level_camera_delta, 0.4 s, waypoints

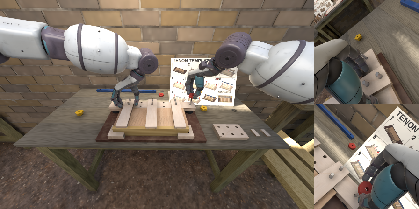R 187 285 476, 0 100 0, -29 0 96, 30, tips 22 33 153, 30 83 154, 6 84 154. L -158 338 463, 0 100 -6, 100 0 -1, 62, tips 22 -17 153, 30 -100 154, 6 -99 155. Camera 427, 0 60 80, 100 0 0

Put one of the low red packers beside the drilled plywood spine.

R499503499500500500485t500508498i500496499m500497499 L500500500500500500498t500500500i500501500m500500500
